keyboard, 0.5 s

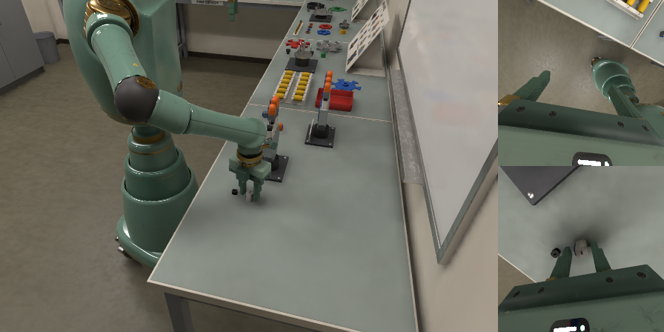R 3 685 753, 1 100 1, 83 0 -56, 36. L -66 407 1579, 0 100 0, -9 0 -100, 110. Base. Camera 711, 0 61 79, 100 0 0

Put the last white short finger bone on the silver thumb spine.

R> r5 x36
